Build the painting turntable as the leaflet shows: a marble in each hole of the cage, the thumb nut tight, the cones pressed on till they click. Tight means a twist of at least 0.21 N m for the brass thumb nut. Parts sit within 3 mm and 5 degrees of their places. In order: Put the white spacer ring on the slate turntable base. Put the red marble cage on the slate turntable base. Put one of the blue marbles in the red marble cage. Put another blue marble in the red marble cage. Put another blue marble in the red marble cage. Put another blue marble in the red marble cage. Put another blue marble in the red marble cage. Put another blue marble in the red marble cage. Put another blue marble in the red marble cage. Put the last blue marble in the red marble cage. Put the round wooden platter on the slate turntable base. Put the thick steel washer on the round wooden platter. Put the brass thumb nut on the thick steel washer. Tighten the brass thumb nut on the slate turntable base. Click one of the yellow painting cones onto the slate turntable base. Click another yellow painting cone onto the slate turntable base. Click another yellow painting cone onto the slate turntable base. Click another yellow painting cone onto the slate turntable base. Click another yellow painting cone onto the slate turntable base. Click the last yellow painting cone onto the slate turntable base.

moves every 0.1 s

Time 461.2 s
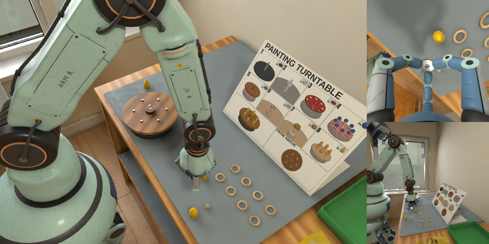C549 R501692364500600499583499444021t500480633i516509632m484509633e475547359

R476492548
R476492548
R475492548
R474491549
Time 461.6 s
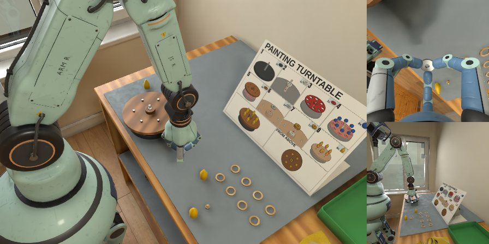C549 R490688385501600499583499444021t500480633i516509632m485509633e466543371

R475491548
R475492548
R474493548
R473493547
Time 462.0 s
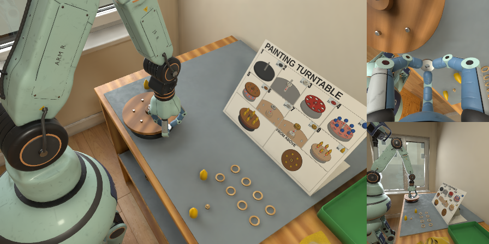C549 R479684406501600499583499444021t500480633i516509632m485509633e456542382

R473492546
R472493546
R473497543
R477503537
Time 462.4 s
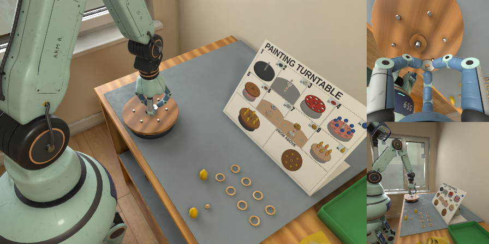C549 R468682425501600499583499444021t500480633i516509632m485509633e448542390

R484507528
R493505515
R498502504
hold
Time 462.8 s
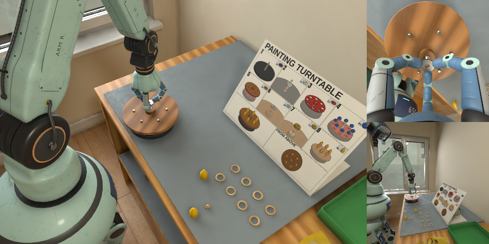C549 R465684430500600500583500444021t500480633i516509632m484509633e446544396

Rt500504497i495498498m505496496
hold
R500503500
R500506500
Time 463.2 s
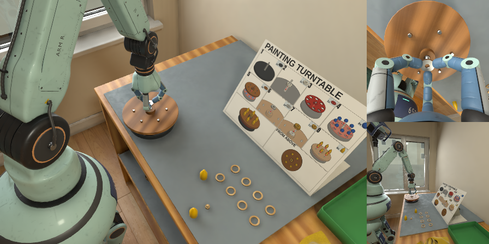C549 R465685430500600500583500444021t500480632i516509633m484509633e447544396

hold
hold
R500500500
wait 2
R500502500
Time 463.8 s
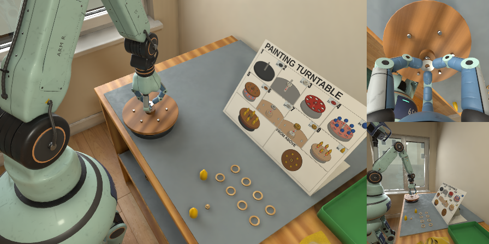C549 R465686430500600500583500444021t500480632i516509633m484509633e447545396

R500503500
R500504500
R500504500
R500505500
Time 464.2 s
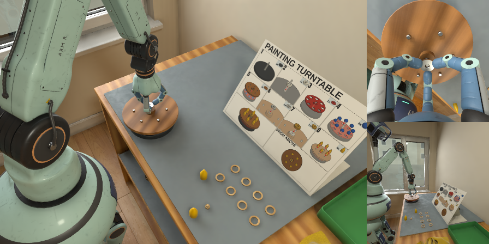C549 R465688431500600500583500444021t500480632i516509633m485509632e448546397

R500505500t500503498m504495497
hold
hold
hold
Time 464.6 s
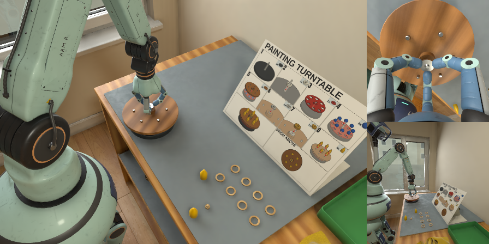C549 R465689431500600500583500444021t500480632i516509633m484508633e448547398

R499504500t500508495i491495493m509493493
R499507500i490494493m510494493
R499505500500499500500t500503499i497498498m503498498
R500501500500498500500t500499500i501501500m499500500
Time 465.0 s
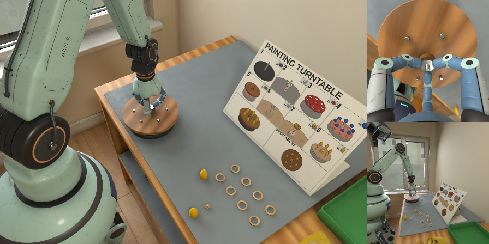C549 R465690431500600500584500445021t500480632i516509633m484508632e449548399

Rt500496500i503502500m497502500
Rt500494500i505503500m495503500
Rt500494500i507504500m493504500
R500498500i505503500
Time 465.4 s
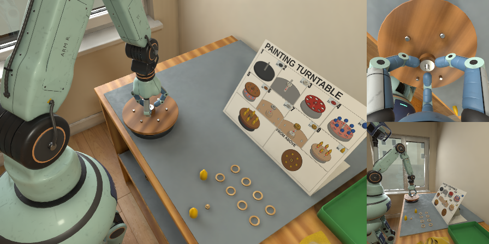C549 R465690431500600500584500446034t500474632i521512633m479511632e449548400

R502486500500499500500m497502500
R506474499500497500500t500497500i503502500m497503500
R518469496500494501500t500498501
R531469493499491501500t500496501i504503500m496503500
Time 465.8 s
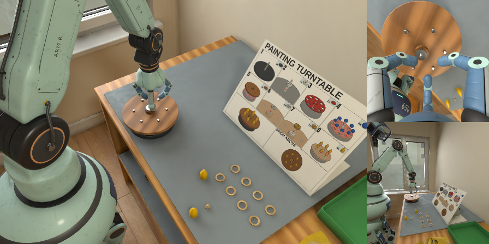C549 R470679429499600500588501452042t500471633i525514633m475514632e447543393

R539471491499488501500i503502500
R543471490499486501500t500497501i504502503m496502503
R543472490499485501500t500497502i503502503m496502503
R542474490499485501500t500497503i505502505m495503505
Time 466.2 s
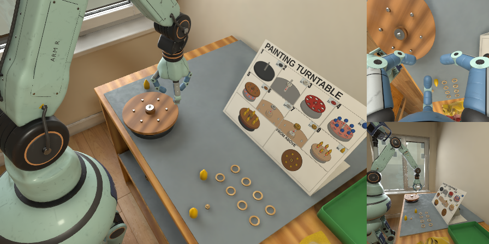C549 R488667425497600499596502471051t500467634i529517635m471517635e450539384

R542474491499485501500t500495505
R542475491499485501500
R542477491499487501500t500498502
R542478491500488501500
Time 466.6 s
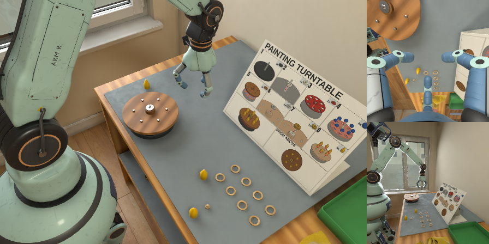C549 R505657421496600498599504490058t500463639i533518638m468519638e455540379

R535481492500490501500
R526485494499493500500
R513492497
R504498500
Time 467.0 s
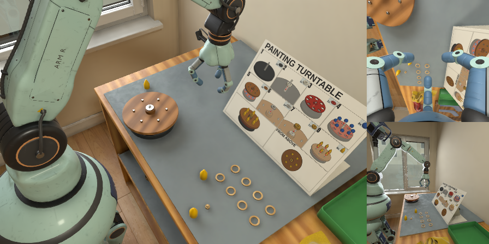C549 R516651418495600497600505501058t500463639i533518638m468519638e459541378

hold
hold
B501500500
B510500500
B524499501
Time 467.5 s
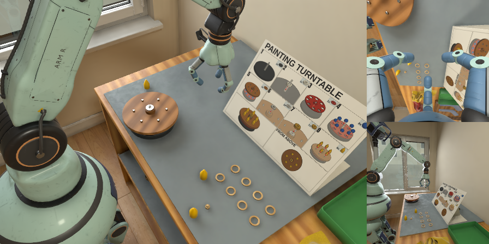C549 R516650418496600497600504501058t500463639i533518638m468519638e460541379

R503501502 B539499501
B550498501
B552498501
B547498501
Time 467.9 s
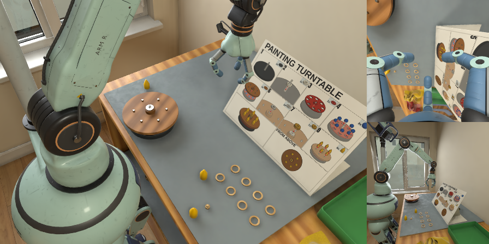C549 R532650427496600497600504501058t500463639i533518638m468519638e477541388

B536499501
B520500500
hold
hold
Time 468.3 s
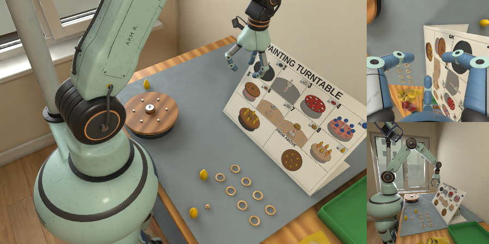C549 R544651434495600497600505501058t500463639i533518638m468519638e487541393

hold
hold
hold
hold
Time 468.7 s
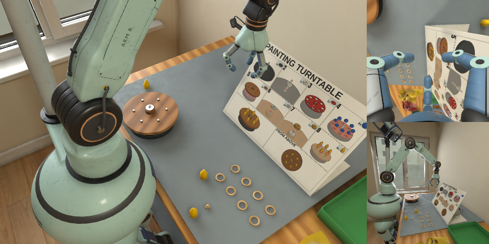C549 R543650433496600497600504501058t500463639i533518638m468519638e486541393

hold
hold
hold
hold
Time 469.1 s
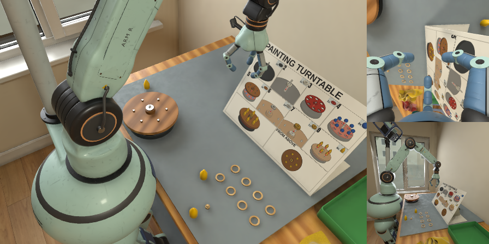C549 R543650433496600497600504501058t500463639i533518638m468519638e486541393

Rt500498502i501501502m499501502
Rt500487507i510506507m490506507
Rt500471509i519512509m480511509
Rt500462505i532519506m468519506
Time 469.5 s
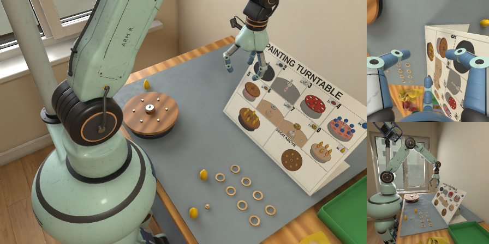C549 R543650433496600497600504501084t500449646i543524645m458525645e486541393

Rt500473502i524514503m476514503
Ri518511499m482510499
Rt500493499
Rt500495499i504502499m496502499
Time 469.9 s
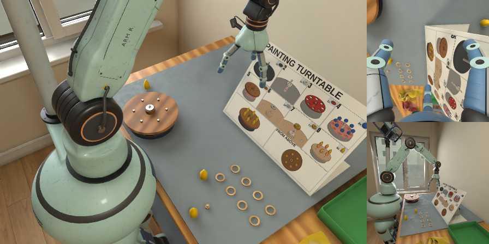C549 R543650433496600497600505501142t500422648i569540648m431540647e486541393

Rt500496499
Rt500500499
R504495498500499500500t500513500i490494500m510494500
R511485494500496500500
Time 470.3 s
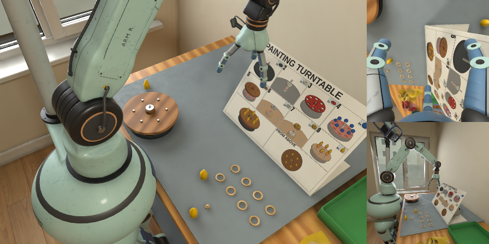C549 R544650433496600497600504502141t500421647i568539647m432539647e486541393

R519478490500493501500t500511500i491495499m509495499
R526475489500490501500t500507499i492495499m509495499
R533476490500489501500t500506500i491495500m509495500
R537480492500488502500t500505500i490494500m510494500
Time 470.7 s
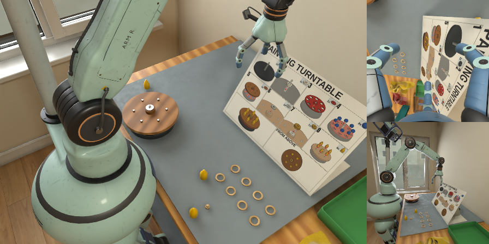C549 R555639428495600497599506515112t500435647i555532647m445532647e489542390

R540485494500487502500t500506500i490494500m510494500
R542488495500486501500t500507500i490495500m510494500
R543491494500486501500t500508500i490494500m510494500
R544494493500487501500t500508500i490494500m510494500
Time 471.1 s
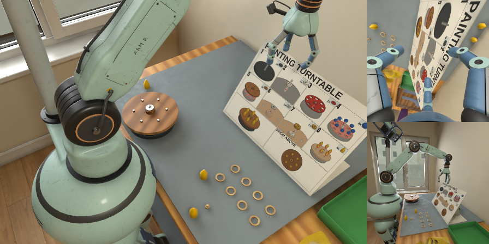C549 R573633425493600496593508536088t500443647i543525647m457524647e501551391

R544497492500488501500t500508500i490494500m510494500
R541500494500489501500t500508500i496498500m505498500
R536504495500490501500t500510500i495497500m505498500
R527510496500493501500t500512500
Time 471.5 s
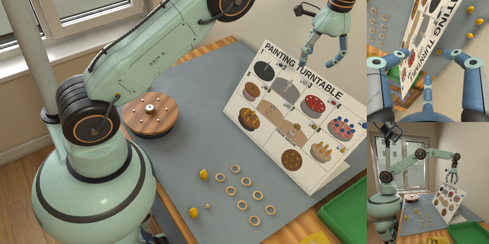C549 R588632422491599495586510549070t500452647i536520647m465520647e515569393

R517510497500496500500t500503500i494497499m505497499
R508505499t500510497i484491495m516490495
Rt500504499i495498499m504497499
Rt500512498i490494497m510494497
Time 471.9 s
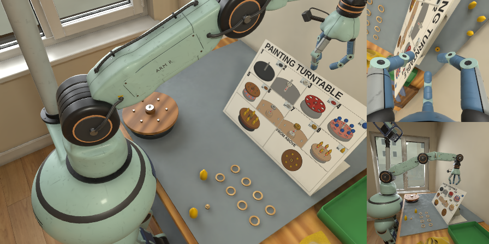C549 R595635421491599494583511554044t500464645i524514644m476513644e519576393

Rt500499501i508505502m491505502
R498504498
R495512495
R493516493t500498501i504502501
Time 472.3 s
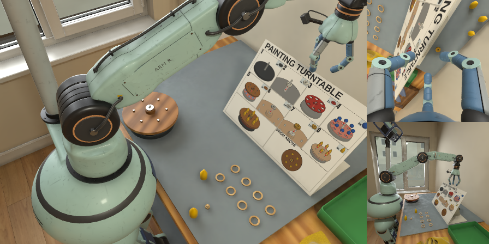C549 R594638420491599494584511554055t500464646i530518646m469518646e518573392

R493514494
R494513496
R495513496
R496510497
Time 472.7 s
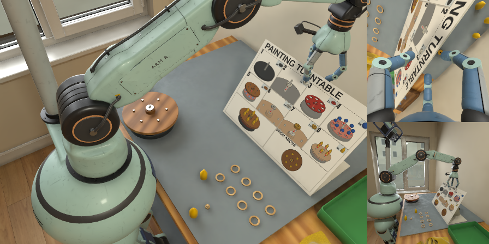C549 R591644418491599494584511554058t500463647i532518647m468518646e516569391

R498504498
hold
R500500500
Rt500505500i496497500m504498501
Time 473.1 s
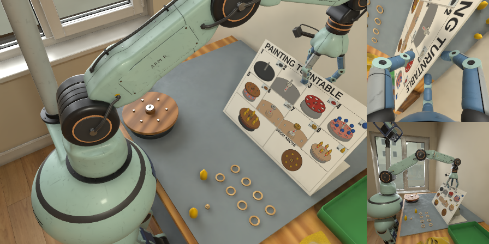C549 R590645417491599494584511554058t500463647i532518647m468518646e516568391

hold
Rt500505500i496497500m504498500
Rt500505500i496498500m505497500
Rt500505500i496498500m505497500
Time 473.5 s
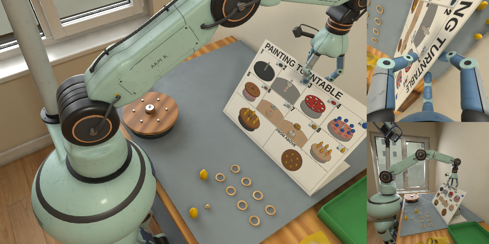C549 R590645417491599494584511554045t500471647i526515647m473515647e516568391

Rt500505500i495498500m505497500
Rt500505500i496498500m505497500
Rt500505500i496498500m505497500
Rt500505500i496497500m505497500
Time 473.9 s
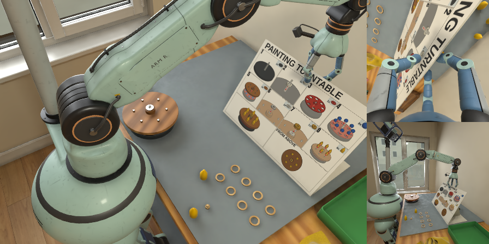C549 R590645417491599494584511554032t500477647i522513647m479512647e516568391

Rt500505500i496497500m505497500
Rt500505500i496497500m505497500
Rt500505500i495498500m505497500
Rt500505500i495498500m505497500
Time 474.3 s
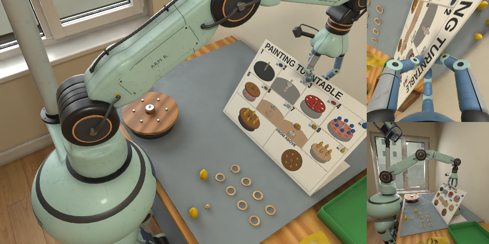C549 R590645417491599494584511554020t500483647i517510647m485509647e516568391

Rt500503500i495498500m505497500
Rt500500499i495497500m505497500
Ri495497500m505497500
Ri495497500m505497500
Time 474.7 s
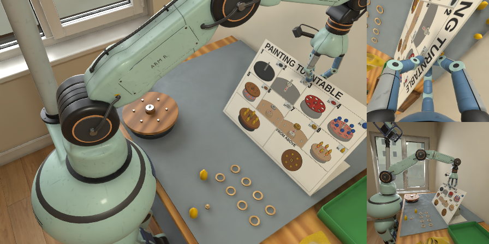C549 R590645417491599494584511554011t500483646i511507647m491505647e516568391

Ri495497500m506497499
Ri495497499m505497499
Rt500500501i495497499
Rt500503499i495497497m505497497
Rt500511495i486492490m514493490
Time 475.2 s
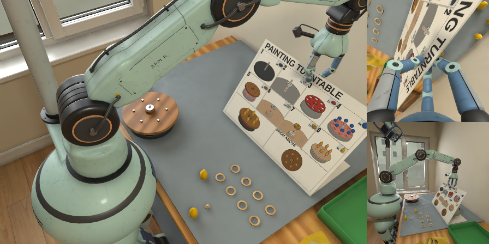C549 R590645417491599494584511554004t500483646i507503646m494502647e516568391

Rt500519489i476487481m524487480
Rt500523486i471485475m529485474
hold
hold
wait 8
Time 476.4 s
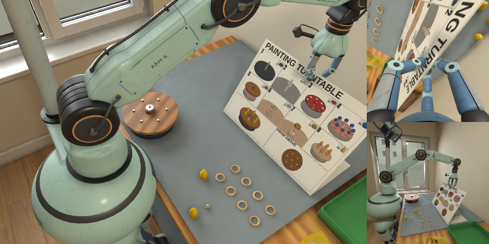C549 R590645417491599494584511554000t500487644i505501645m495501645e516568391

hold
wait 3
R494496496
R488492491
R484490488
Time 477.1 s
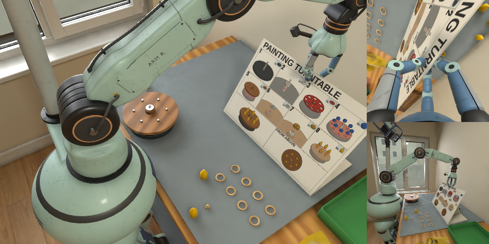C549 R587643415491599494584511554000t500487644i505501645m495501645e513564390

R483490488
R483490489
R482491489
R480490488
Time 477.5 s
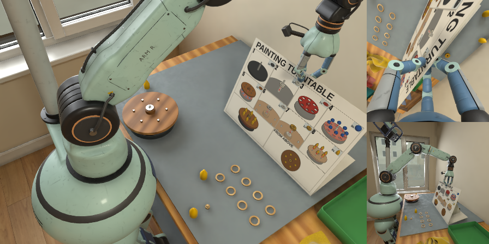C549 R579639410491599494584510554000t500487644i505501645m495501645e506555386

R480489487
R482485488
R485481491
R491475495
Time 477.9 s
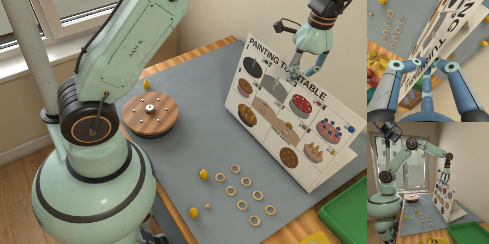C549 R572632406492599494584510554000t500487644i505501645m495500645e498546383

R497471498
R499470499
R500475500
R500485500
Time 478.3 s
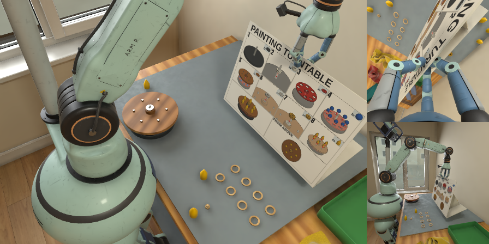C549 R571621405491599494584510554000t500487644i505501645m495500645e496544382

R500494500
hold
hold
R495499510500505500500
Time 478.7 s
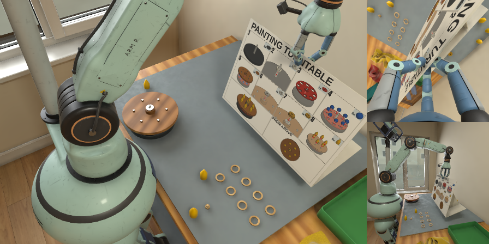C549 R571620406491599494584511553000t500487644i505501645m495500645e495544382

R489499521500510500500
R485499530500514500500
R484500534500516500500
R483500534500517500500
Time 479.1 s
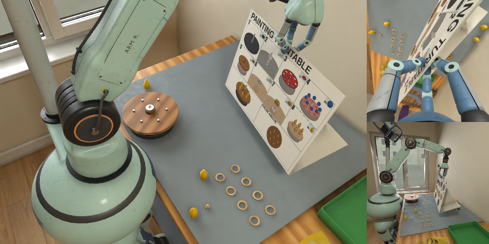C549 R565621419490599496594510534000t500487644i505501645m495500645e493543386

R483500534501517500500
R483500535501517500500
R484499535500517500500
R484499536500517501500
